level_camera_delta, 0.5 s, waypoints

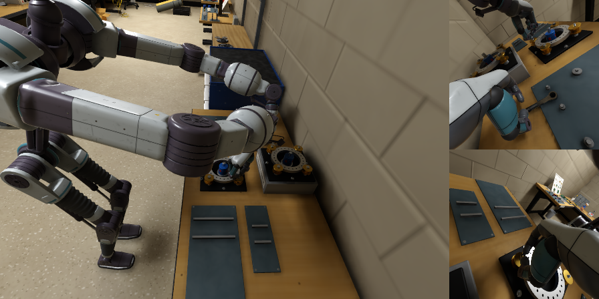R 116 692 618, 0 100 -1, -79 0 -62, 0, tips 24 43 134, 28 70 136, 9 56 79. L 270 732 907, 0 100 0, -4 0 100, 9, tips 24 -38 133, 26 -79 135, 9 -55 93. Base. Camera 1554, 6 66 75, 100 -8 0

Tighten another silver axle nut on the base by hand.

R500500500500500500501t502509496i502491495m500500500 L500518501500500500501t500500500i500500500m500500500 B500500500
